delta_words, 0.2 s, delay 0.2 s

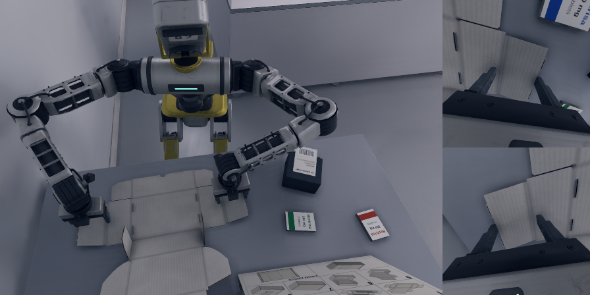R -400 849 305, -9 100 -2, 98 9 18, 82. L 47 851 390, 9 100 2, 98 -9 19, 82. Base. Camera 887, 1 82 57, 100 -1 0

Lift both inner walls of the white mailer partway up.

R right 17 up 14 away 3 tipnear 1 ccw 1 tipleft 5 close 2 L left 16 up 15 near 3 tipaway 1 tipright 5 close 2 B500500500
